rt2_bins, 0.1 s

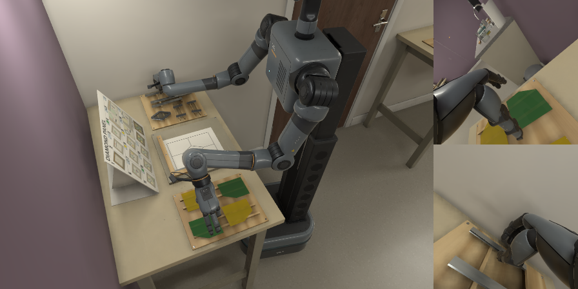R 596 -463 35, 5 -22 -97, 22 -95 22, 26, tips 17 25 124, 25 68 124, 6 68 124, -13 40 66. L 466 385 81, -11 0 -99, 20 -98 -3, 96, tips 17 13 122, 29 -106 123, 6 -107 125, -13 -40 67. Base. Camera 539 942 1061, -12 -67 -73, -98 18 0

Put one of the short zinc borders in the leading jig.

0 128 128 126 128 128 128 184 128 128 128 128 128 128 128 128 128 128 128 128 128 128 128 128 128 128 0 128 128 128 128 128 128 128 128 128 128 128 128 128 128 128
